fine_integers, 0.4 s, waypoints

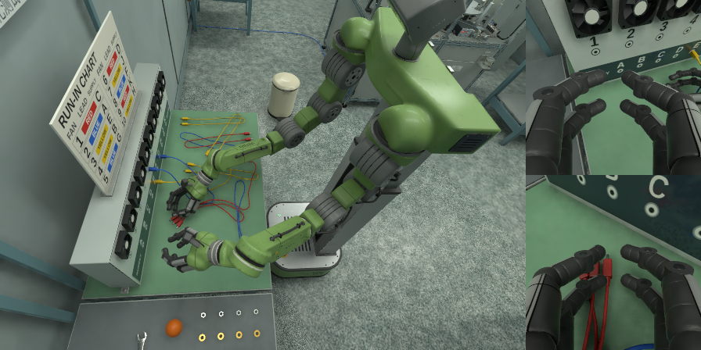R 667 145 33, 65 53 -55, 63 -78 0, 15, tips 18 -15 147, 18 16 147, -18 16 147, -18 -16 146. L 619 348 216, 78 -28 -56, -34 -94 0, 15, tips 18 16 146, 18 -16 147, -18 -16 147, -18 16 146. Base. Camera 473 593 941, -13 -55 -82, -99 7 11
66667,14477,3302,-23678,-8367,-12821,1472,1842,-1520,14685,1842,1552,14652,-1842,1585,14689,-1842,-1552,14639,61940,34828,21620,26019,-4485,13768,1508,1843,1553,14636,1842,-1555,14660,-1842,-1563,14654,-1842,1581,14639,0,0,0

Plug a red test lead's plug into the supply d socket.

66464,15011,2790,-23675,-8361,-12820,1486,1842,-1527,14685,1842,1506,14651,-1842,1644,14722,-1842,-1610,14698,61904,34857,21706,26014,-4493,13771,1538,1843,1571,14716,1842,-1578,14668,-1842,-1555,14657,-1842,1607,14628,14,-6,-1
